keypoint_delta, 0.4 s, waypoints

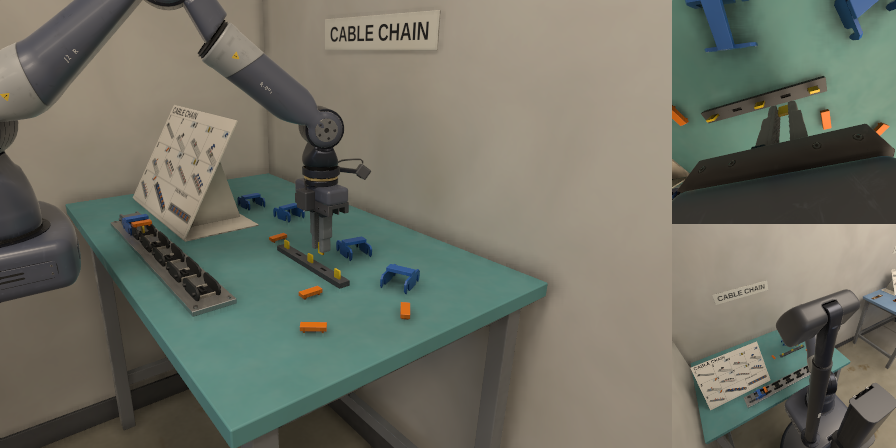R -26 349 876, 0 100 0, 60 0 -80, 15. Base. Camera 414, 0 33 94, 100 -1 0

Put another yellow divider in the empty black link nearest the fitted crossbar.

R431473521509501488492501512 B500500500
